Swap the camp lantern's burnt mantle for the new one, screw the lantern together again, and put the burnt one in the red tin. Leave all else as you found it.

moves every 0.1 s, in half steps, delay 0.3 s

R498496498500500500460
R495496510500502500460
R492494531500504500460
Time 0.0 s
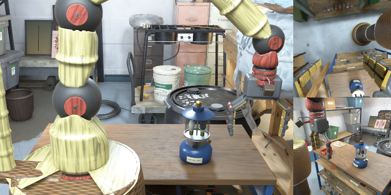C520 R582608465501600501401500511132e497478458

R488490559500508500500
R484488585500512500460
R479488604502512500460
R478490610502512500460
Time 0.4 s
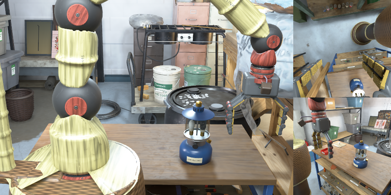C520 R582608468500600501401500512129e497478459

R478492612502514500460
R478496614502514500460
R478498612502514500464
R476498610502514500500
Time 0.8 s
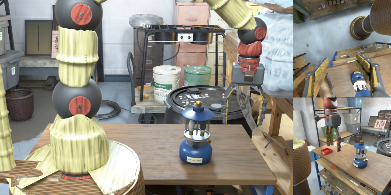C520 R578606491501600501403501522090e495477465

R476496608502514500500
R478496608502514500500
R480496610502514500500
R480500612502514502500
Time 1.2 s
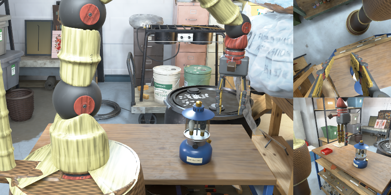C520 R574606512501600500405501531058e496479474

R478500612504514502500
R476500610504514500500
R474500610502514500500
R474504610502514500500
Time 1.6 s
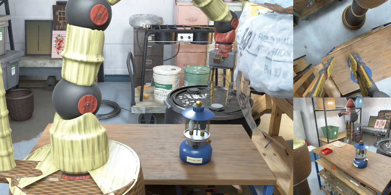C520 R569606539501600500409501542050e498482485

R476508608502514500500
R478508606502514500500
R479516602502514500500
R481530598504514500500
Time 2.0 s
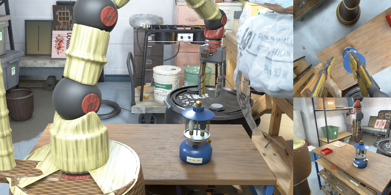C520 R565607559501600500413501550050e499487497

R485540575504512500500
R491540543502508500500
R495526514502504500500
R496510498
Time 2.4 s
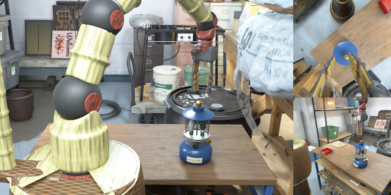C520 R560612584501600500420501560050e501496510

hold
hold
hold
hold
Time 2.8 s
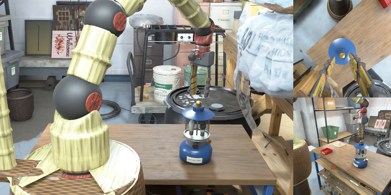C520 R559618588501600500421501562050e503500515

hold
R496494496
R496492496
hold
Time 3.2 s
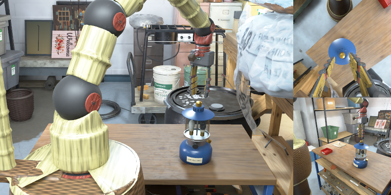C520 R559618588501600501421500562050e503500515

hold
hold
R496512498500502500494
R496526496
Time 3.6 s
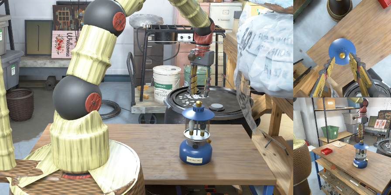C520 R559617587501600501421500562050e503500515

R496540496
R500540498502498498504
R498536498
R498524498500500500500
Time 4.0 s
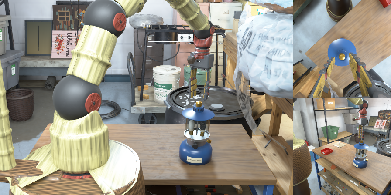C520 R559621587501600500422500563050e503501515

R498510498
hold
hold
R496496496502500498472
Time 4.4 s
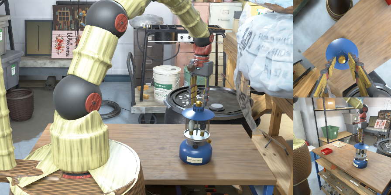C520 R559628588501600501422500562044e505504517

hold
R498496498500500500500
hold
hold
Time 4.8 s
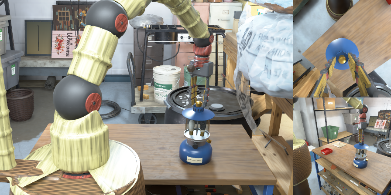C520 R559629587502600501422501562044e505505518

hold
hold
hold
hold
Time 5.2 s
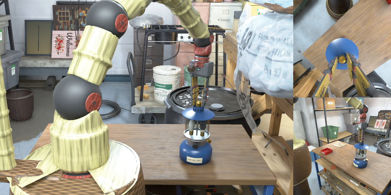C520 R559629588501600501422500562027e505505518

hold
R496494496500484500500
R494494496500456500500
R494494496500428500500
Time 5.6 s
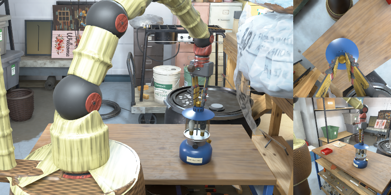C520 R559629588501600501422500562024e505505518

R494494496500404500500
R494494494500392500500
R496494494500388500500
R496494494500388500500
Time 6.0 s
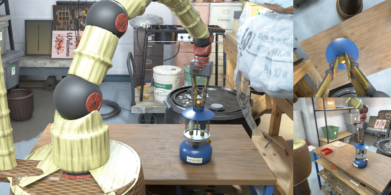C520 R560629588501600501408501538023e505504517

R496494496500388500500
R496494496500388500500
R498494496500388500500
R498494494500388500500
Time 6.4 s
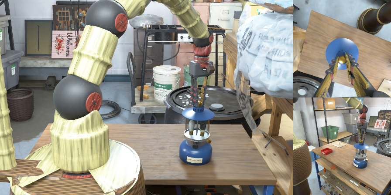C520 R561629588500600502412501453023e504504517

R500492494500388500500
R500492496500388500500
R500492496500388500500
R500492496500396500500
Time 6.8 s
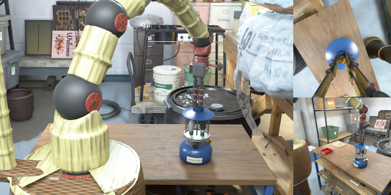C520 R561629589499600501463501407023e504504517

R500492498500412500500
R500492498500438500500
R500492498500470500500
hold
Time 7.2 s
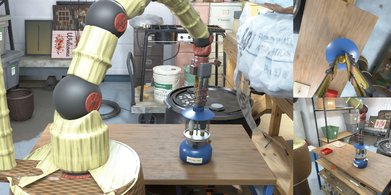C520 R561629591498600500547501412023e505504517

hold
R500492498502500498515
hold
hold
hold
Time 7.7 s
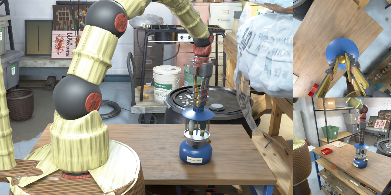C520 R560629591498600499564500423023e505505517

hold
hold
hold
R496498498
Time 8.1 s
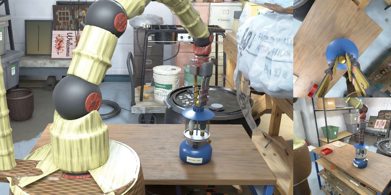C520 R561628591499600500564501423030e505504517

R496498498500506500500
R496496496500528500500
R498496496500556500500
R498496496500582500500
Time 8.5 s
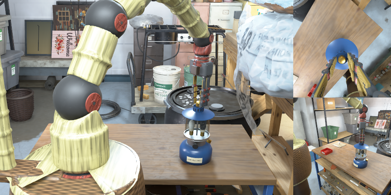C520 R561628591499600500564501423039e505504517

R498498498500600500500
R498496498500606500500
R496496498500608500500
R496496498500608500500
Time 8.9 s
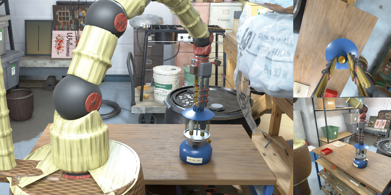C520 R561629590499600500532500405039e505504517

R498496498500608500500
R498496496500608500500
R498494496500608500500
R498496496500608500500
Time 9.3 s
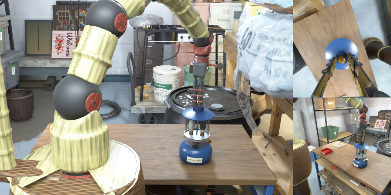C520 R561629589499600501466500406039e505504517

R498496498500608500500
R498496498500608500500
R498496498500608500500
R496496498500608500500
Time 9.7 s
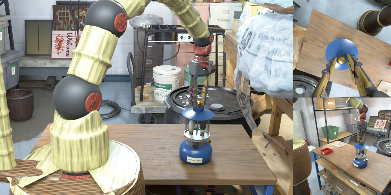C520 R561628587500600502406500467039e505504517

R496498498500608500500
R496498498500606500500
R498498498500606500500
R498496498500608500500
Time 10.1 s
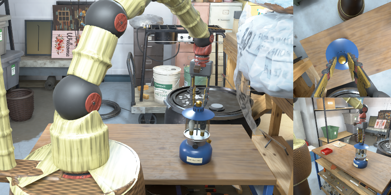C520 R559629587501600501410500543039e505504517

R498496496500608500500
R498496496500608500500
R500496496500608500500
R498496498500608500500
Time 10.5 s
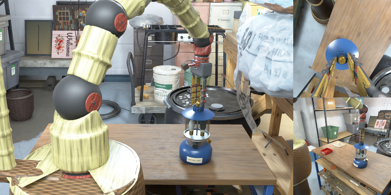C520 R558629588501600500456500590039e505505517

R498496498500608500500
R496496500500608500500
R496496498500608500500
R496496498500608498500
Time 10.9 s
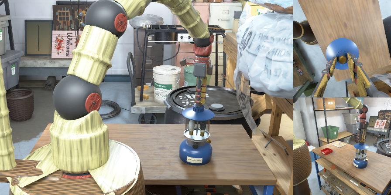C520 R558629589501600499542501591039e505505517

R498496498500606498500
R498494498500592500500
R498494498500574500500
R498494498500544500500
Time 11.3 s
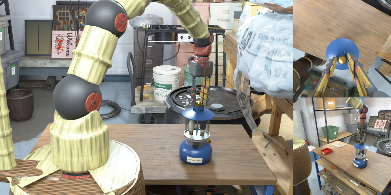C520 R558629591500600498594501535039e505505517

hold
hold
R498496496502498500477
hold
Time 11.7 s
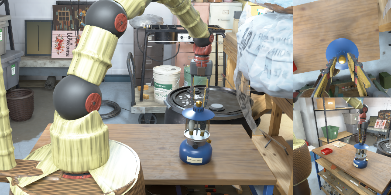C520 R559629591499600498598501482039e505505517

R498496496500500500500
hold
hold
hold
